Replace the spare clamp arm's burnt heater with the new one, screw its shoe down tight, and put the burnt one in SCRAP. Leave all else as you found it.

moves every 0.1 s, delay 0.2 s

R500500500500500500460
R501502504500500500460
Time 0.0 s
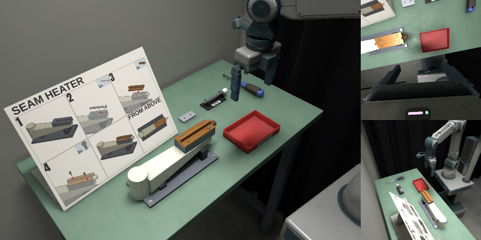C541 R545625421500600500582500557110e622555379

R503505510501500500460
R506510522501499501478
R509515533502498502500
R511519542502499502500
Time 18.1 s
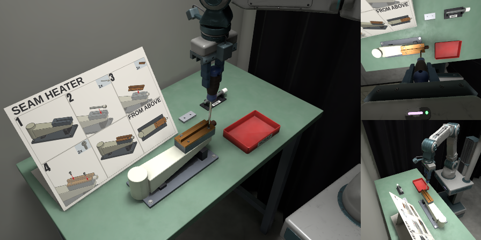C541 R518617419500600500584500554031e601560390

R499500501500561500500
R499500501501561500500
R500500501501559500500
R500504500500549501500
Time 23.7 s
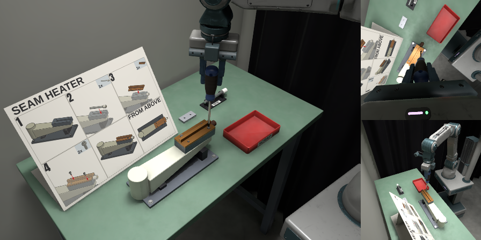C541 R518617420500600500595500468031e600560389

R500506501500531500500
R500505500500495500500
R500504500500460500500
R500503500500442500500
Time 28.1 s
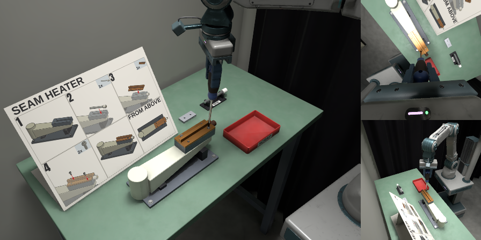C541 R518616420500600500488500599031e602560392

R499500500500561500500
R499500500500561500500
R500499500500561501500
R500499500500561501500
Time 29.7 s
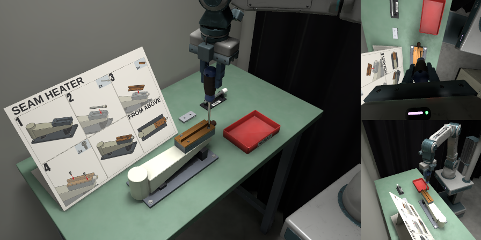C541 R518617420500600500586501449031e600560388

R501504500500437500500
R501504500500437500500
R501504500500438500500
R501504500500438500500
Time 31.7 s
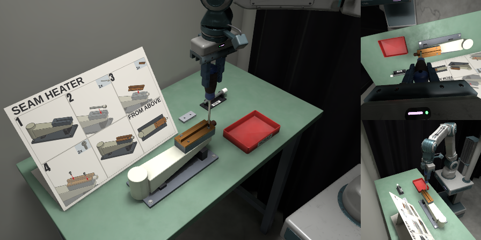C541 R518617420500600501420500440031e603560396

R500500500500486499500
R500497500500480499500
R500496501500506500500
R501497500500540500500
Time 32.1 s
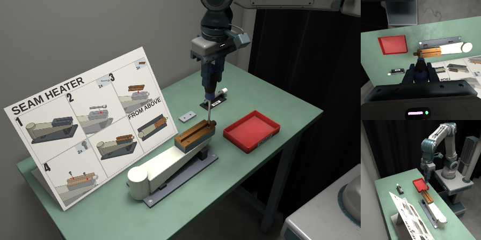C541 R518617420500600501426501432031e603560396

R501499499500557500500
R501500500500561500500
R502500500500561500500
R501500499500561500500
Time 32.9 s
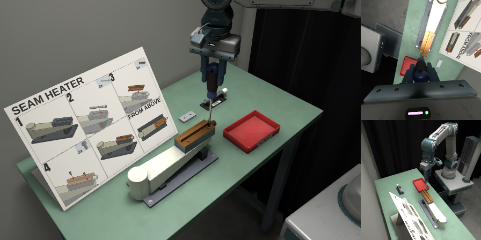C541 R518616420500600500415500553031e602560393

R500500500500561500500
R500500500500561500500
R500499499500561500500
R500500499500561500500
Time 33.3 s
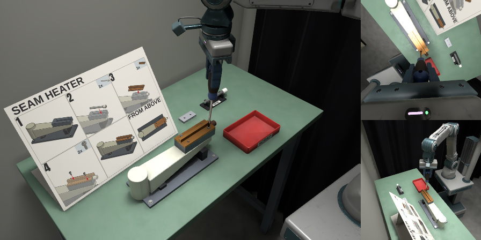C541 R519616420500600500488500599031e602560391

R499500500500561500500
R499500500500561500500
R499500501500561500500
R500499501500561501500
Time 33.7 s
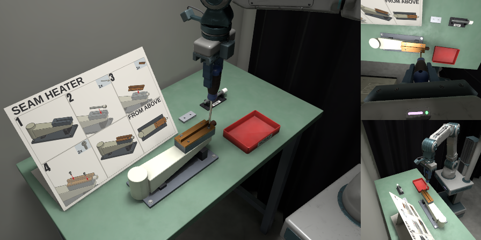C541 R519616420500600500570500571031e601560390

R499499501500561501500
R500499501500561500500
R500500500500561500500
R500501501500559500500
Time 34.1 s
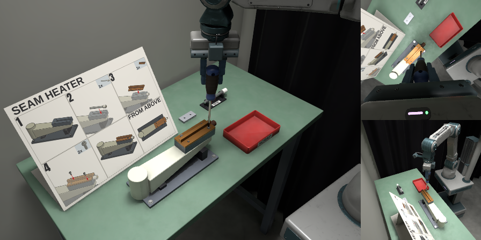C541 R518616420499600500599501490031e600560389

R500503501500548500500
R500506500500531500500
R500505500501495500500
R500503500501460500500
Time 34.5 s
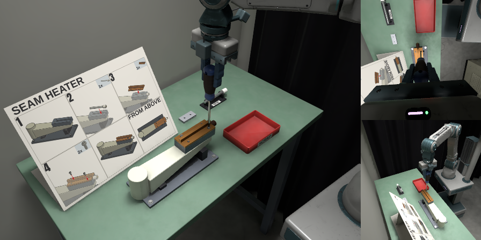C541 R518617420500600500560500420031e600560388

R500503500500442500500
R500503500500438500500
R500503500500437500500
R500503500500438500500
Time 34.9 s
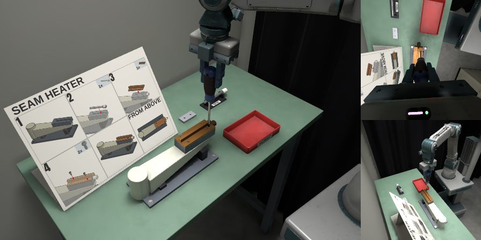C541 R518617420500600500586500449031e600560388

R500503500500438500500
R500504500500437500500
R500504500500437500500
R500504500500438500500
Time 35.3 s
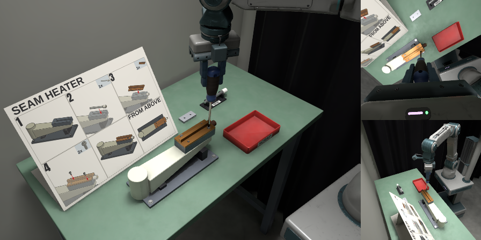C541 R518617420500600500594500534031e601560389

R501504500500438500500
R501504500500437500500
R500504501500437500500
R500504501500438500500
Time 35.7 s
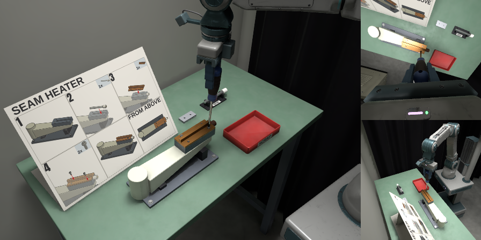C541 R519617420500600500532500595031e601560391

R500504501500438500500
R500504501500437500500
R499504501500437499500
R499504501500438499500
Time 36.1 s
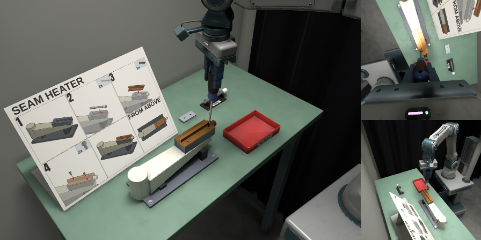C541 R519617420500600500446500584031e602560392

R500504501500438499500
R500504501500437500500
R500504501500437499500
R499504501500442499500
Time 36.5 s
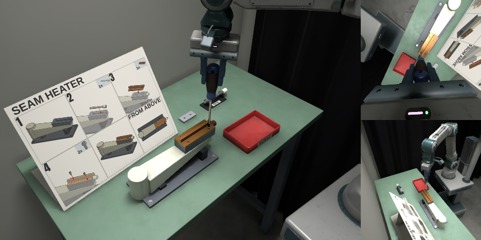C541 R518617420500600500401500510031e603560394

R500504501500463499500
R500504501500485500500
hold
R500504500
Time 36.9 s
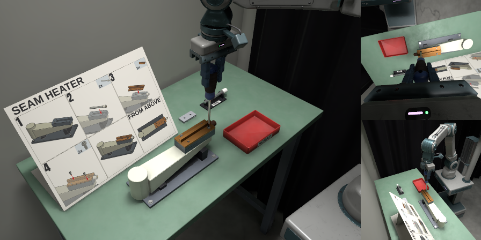C541 R518617420500600500420500440031e603560396

R500503500500497499500
R500500500500486499500
R500497500500481500500
R500496500500507500500
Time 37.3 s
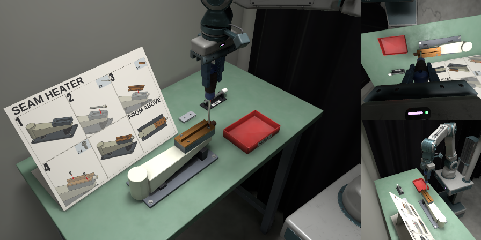C541 R518617420500600500422500437031e603560396

R501497500500540500500
R500499500500557500500
R501499500500561500500
R501499499500561500500
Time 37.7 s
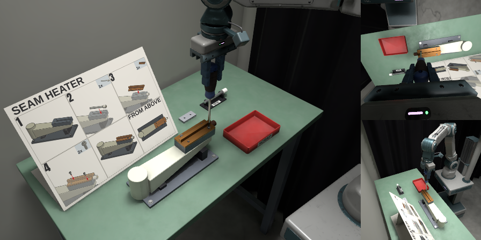C541 R518616420500600500415500447031e603560396

R501500499500561500500
R501500500500561500500
R501500500500561500500
R500500499500561500500
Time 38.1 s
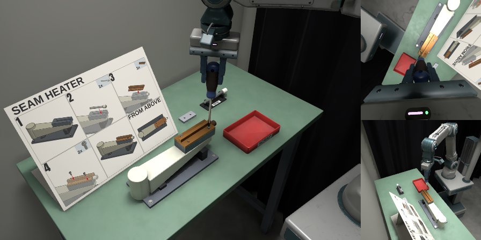C541 R518616420500600500406500533031e602560394

R500500498500561500500
R500500499500561500500
R500500500500561500500
R500500500500561500500
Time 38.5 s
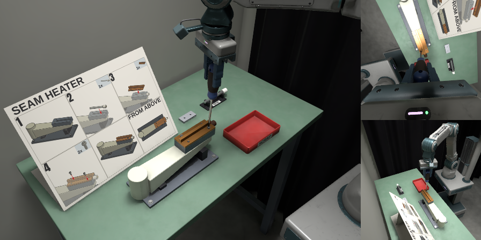C541 R518616420500600500467500594031e602560392

R500500500500561500500
R500499500500561500500
R499499500500561501500
R499500500500561501500
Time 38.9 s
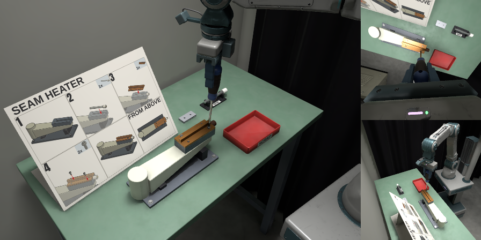C541 R519616420500600500553500585031e601560390

R500500501500561500500
R500499501500561500500
R499499500500561500500
R500499500500561500500
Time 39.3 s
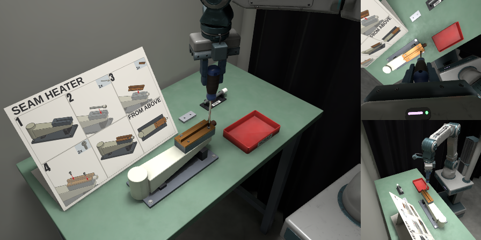C541 R518616420500600500599500512031e601560389

R500501500500559500500
R500504501500548500500
R500506501500531500500
R500505500500495500500
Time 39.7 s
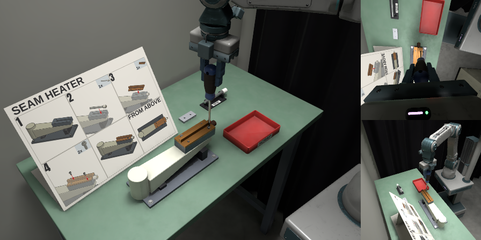C541 R518616420500600500572500431031e600560388

R500505500500460500500
R500504500500442500500
R500504500500438500500
R500504499500438500500
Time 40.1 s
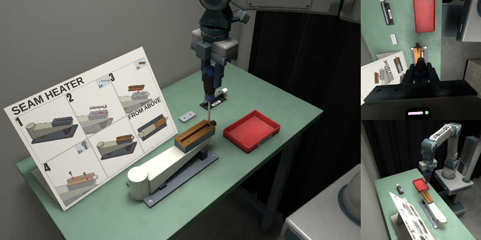C541 R518617420500600500573501431031e600560388

R500504499500438500500
R500504500500438500500
R500504500500437500500
R501504500500437500500
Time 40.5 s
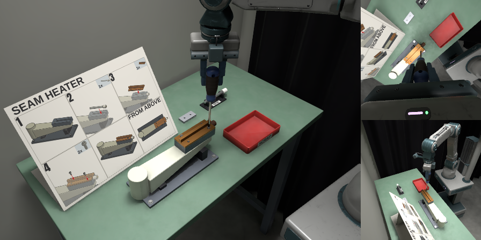C541 R518617419500600500599500513031e601560389

R501503500500438500500
R501504501500438500500
R500504501500438499500
R500504501500437499500
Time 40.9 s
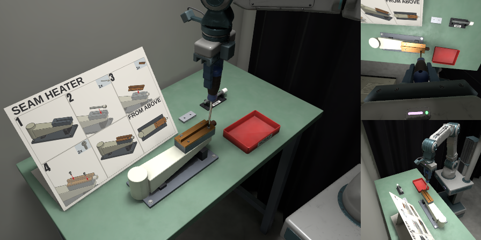C541 R519617420499600500552500586031e602559390

R500504501500437499500
R501504501500438500500
R500504501500438500500
R500503501500438499500
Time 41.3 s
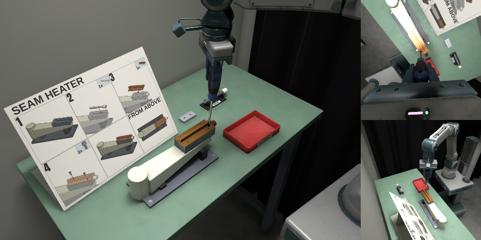C541 R519617420500600500465500594031e602560392

R499503501500438499500
R499503501500438499500
R500503501500437500500
R499503501500437500500
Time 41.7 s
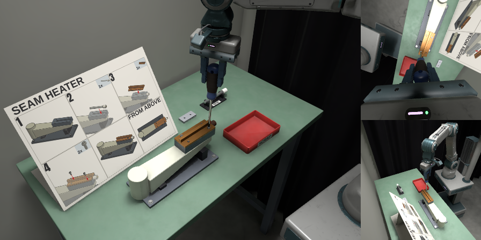C541 R518617420500600500405500532031e603560394

R499503501500442500500
R499503500500463499500
R500503500500485500500
hold
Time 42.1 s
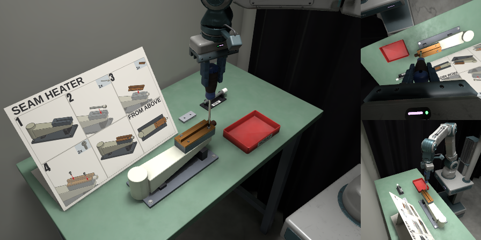C541 R518617420500600500415500448031e603560396

hold
R500501500499507499500
R500498500499516500500
R501493500500529500500
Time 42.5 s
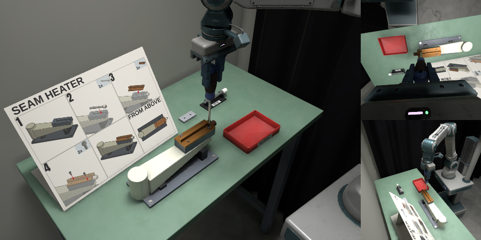C541 R518617420500600501422500438031e603560396

R501488500500541500500
R499489499500548500500
R497492498500550500500
R495495497500552500500
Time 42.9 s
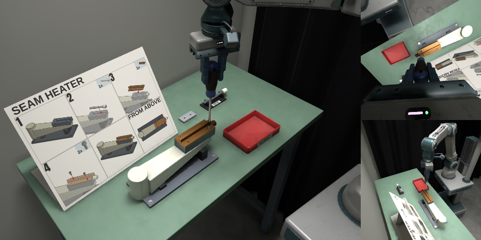C541 R518614420500600500404500473031e603560395

R493498496500553500500
R493500496500553500500
R493499496500552500500
R493498497500553500500
